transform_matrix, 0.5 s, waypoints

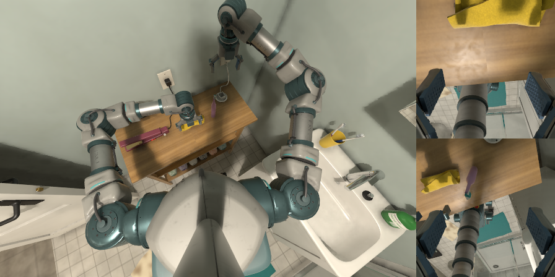R 553 -152 1155, 0 0 -100, 0 -100 0, 96. L 419 32 934, 0 0 -100, 20 -98 0, 96. Base. Head -8 69. Camera 58 -9 1667, 35 -5 -93, -14 -99 0
right matrix: 1.000 0.000 -0.004 0.553 0.000 -1.000 -0.002 -0.152 -0.004 0.002 -1.000 1.155; gripper: 0.096
left matrix: 0.980 0.200 0.003 0.419 0.200 -0.980 0.000 0.032 0.003 0.001 -1.000 0.934; gripper: 0.096
base: 0.000 0.000 0.000
head: -0.144 1.200

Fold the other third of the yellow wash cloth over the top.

right matrix: 1.000 0.000 -0.004 0.553 0.000 -1.000 -0.003 -0.153 -0.004 0.003 -1.000 1.155
left matrix: 0.975 0.223 0.021 0.442 0.224 -0.971 -0.087 0.062 0.001 0.090 -0.996 0.915; gripper: 0.065
